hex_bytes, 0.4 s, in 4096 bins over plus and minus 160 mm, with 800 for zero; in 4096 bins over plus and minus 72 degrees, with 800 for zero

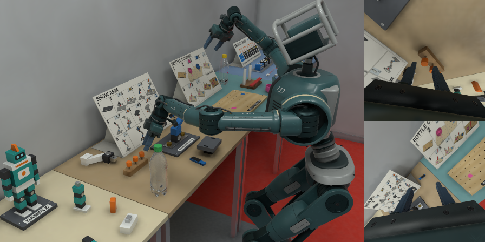R 148 456 1881, -47 82 34, 84 29 47, 58. L -153 771 1424, -41 91 -7, 18 1 -98, 41. Base. Camera 861, 0 42 91, 100 0 0

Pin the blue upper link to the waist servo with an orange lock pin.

8008008008008008007A1807804842803800807A19800800800
